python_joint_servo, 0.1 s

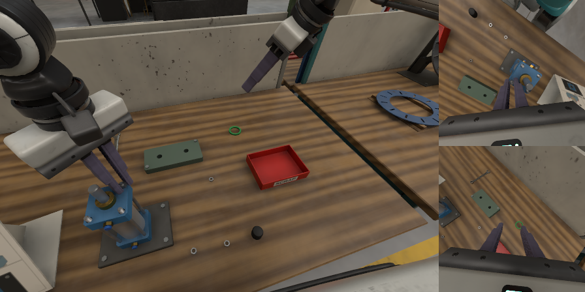R joints 114 51 -99 94 -73 68 -3, 566 -193 261, 35 35 -87, 71 -71 0, 50. L joints 100 40 -83 119 103 -98 -55, 366 135 189, 0 0 -100, -71 71 0, 12. Torso joints 372. Base. Camera 147 -16 499, 66 -14 -74, -20 -98 0
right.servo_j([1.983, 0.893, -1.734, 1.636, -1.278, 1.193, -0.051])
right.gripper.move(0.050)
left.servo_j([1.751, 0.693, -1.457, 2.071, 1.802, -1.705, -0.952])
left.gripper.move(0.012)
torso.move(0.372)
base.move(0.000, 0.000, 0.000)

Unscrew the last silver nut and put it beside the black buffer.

right.servo_j([1.983, 0.893, -1.734, 1.634, -1.277, 1.194, -0.052])
left.servo_j([1.781, 0.697, -1.490, 2.067, 1.817, -1.676, -0.510])
left.gripper.move(0.000)
